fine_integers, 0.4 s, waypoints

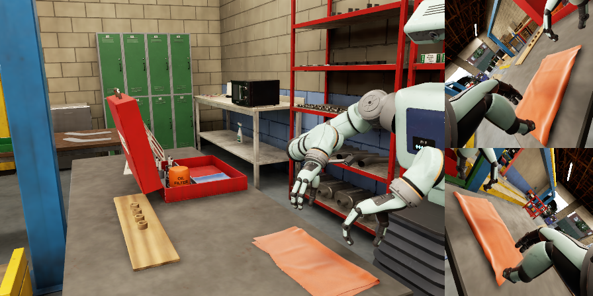R 418 -124 87, 16 7 -99, 91 38 17, 44, tips 12 11 104, 18 68 106, 3 68 105. L 424 94 87, 16 -7 -99, -91 38 -17, 44, tips 13 -11 105, 18 -68 105, 3 -68 105. Base. Camera 941 619 448, -36 -91 -22, -93 37 -3
41763,-12421,8699,16811,25319,2190,4400,1244,1134,10435,1807,6799,10554,315,6790,10542,42421,9390,8672,-16782,25342,-2204,4435,1251,-1090,10452,1800,-6820,10531,309,-6751,10533,0,0,0

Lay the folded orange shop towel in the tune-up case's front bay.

42597,-8530,7888,11109,29013,1291,5504,1253,540,10431,1804,7364,10548,318,7363,10539,46966,5827,7788,-11407,28892,-1302,5533,1258,-498,10446,1798,-7382,10524,311,-7320,10530,-1,21,0
